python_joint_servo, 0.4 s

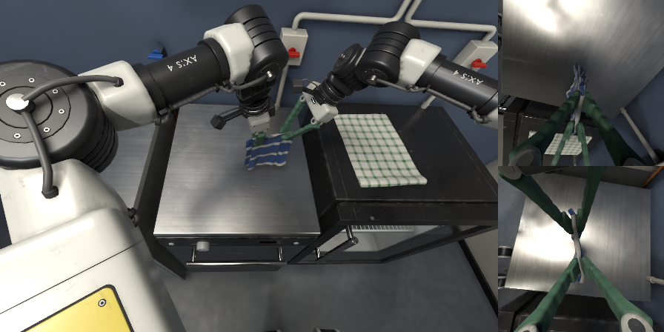R joints 147 -5 -112 54 -54 43 -123, 701 97 1000, 1 44 -90, 95 26 14, 3. L joints 152 27 -106 89 -73 19 78, 677 181 1000, 19 -16 -97, 95 26 14, 3. Torso joints 313. Camera 258 252 1498, 54 -7 -84, -2 -100 7
right.servo_j([2.568, -0.086, -1.955, 0.935, -0.951, 0.742, -2.149])
right.gripper.move(0.003)
left.servo_j([2.649, 0.477, -1.842, 1.551, -1.281, 0.323, 1.369])
left.gripper.move(0.003)
torso.move(0.313)

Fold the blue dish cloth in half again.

right.servo_j([2.568, -0.085, -1.955, 0.936, -0.951, 0.742, -2.148])
right.gripper.move(0.000)
left.gripper.move(0.000)
